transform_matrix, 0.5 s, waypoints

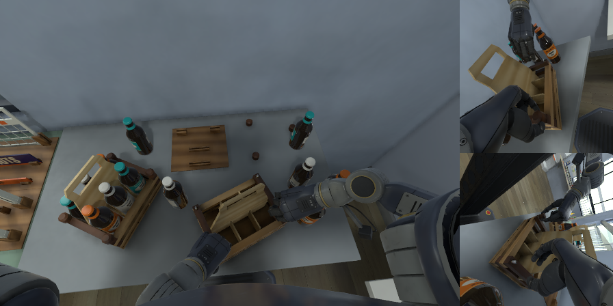R 267 -179 147, 40 11 -91, -36 93 -5, 30, tips 15 24 125, 24 69 125, 6 69 125, -10 40 66, -22 39 60. L 158 15 117, 3 -2 -100, -74 67 -4, 12, tips 14 -28 124, 16 -65 125, 6 -45 62, -10 -43 56, -22 -42 50. Base. Head -6 60. Camera 97 -8 772, 50 -5 -87, -10 -99 0
right matrix: -0.841 -0.363 0.402 0.267 -0.351 0.930 0.107 -0.179 -0.413 -0.051 -0.909 0.147; gripper: 0.030; thumb: 0.015 0.024 0.125; index: 0.024 0.069 0.125; middle: 0.006 0.069 0.125; ring: -0.010 0.040 0.066; little: -0.022 0.039 0.060
left matrix: -0.668 -0.744 0.029 0.158 -0.744 0.667 -0.022 0.015 -0.003 -0.036 -0.999 0.117; gripper: 0.012; thumb: 0.014 -0.028 0.124; index: 0.016 -0.065 0.125; middle: 0.006 -0.045 0.062; ring: -0.010 -0.043 0.056; little: -0.022 -0.042 0.050
base: 0.000 0.000 0.000
head: -0.100 1.050

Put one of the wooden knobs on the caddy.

right matrix: -0.844 -0.364 0.394 0.267 -0.351 0.930 0.108 -0.179 -0.406 -0.047 -0.913 0.146; little: -0.021 0.039 0.059
left matrix: -0.668 -0.744 0.029 0.159 -0.744 0.667 -0.024 0.015 -0.001 -0.038 -0.999 0.113; gripper: 0.000; thumb: 0.016 -0.037 0.122; index: 0.017 -0.055 0.123; ring: -0.010 -0.042 0.056; little: -0.021 -0.042 0.050
head: -0.102 1.049
